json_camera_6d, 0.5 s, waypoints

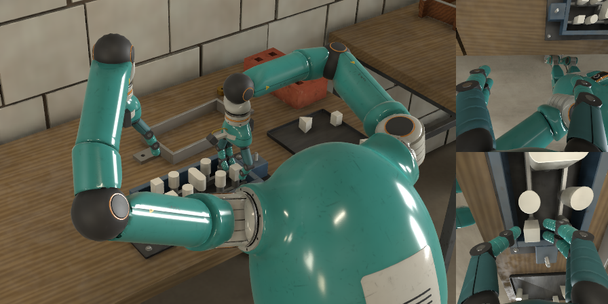R 19 42 1892, -2 81 59, -59 -49 64, 36, tips 0 -27 145, 12 26 147, -12 26 147. L -208 17 1484, -2 82 58, 84 -30 45, 126, tips 0 75 145, 12 -74 147, -12 -74 147. Base. Camera 2059, 2 -82 -58
{"right": {"position": [0.019, 0.042, 1.892], "rotation": [-0.808, 0.331, -0.487, -0.589, -0.488, 0.645], "gripper": 0.036, "thumb": [0.000, -0.027, 0.145], "index": [0.012, 0.026, 0.147], "middle": [-0.012, 0.026, 0.147]}, "left": {"position": [-0.208, 0.017, 1.484], "rotation": [-0.543, -0.494, 0.679, 0.839, -0.301, 0.453], "gripper": 0.126, "thumb": [0.000, 0.075, 0.145], "index": [0.012, -0.074, 0.147], "middle": [-0.012, -0.074, 0.147]}, "base": [0.000, 0.000, 0.000]}

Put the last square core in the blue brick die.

{"right": {"position": [0.020, 0.030, 1.884], "rotation": [-0.808, 0.325, -0.491, -0.589, -0.473, 0.656], "gripper": 0.039, "thumb": [0.000, -0.029, 0.145], "index": [0.012, 0.028, 0.147], "middle": [-0.012, 0.028, 0.147]}, "left": {"position": [-0.208, 0.017, 1.484], "rotation": [-0.543, -0.494, 0.679, 0.839, -0.301, 0.453], "gripper": 0.126, "thumb": [0.000, 0.075, 0.145], "index": [0.012, -0.074, 0.147], "middle": [-0.012, -0.074, 0.147]}, "base": [0.000, 0.000, 0.000]}
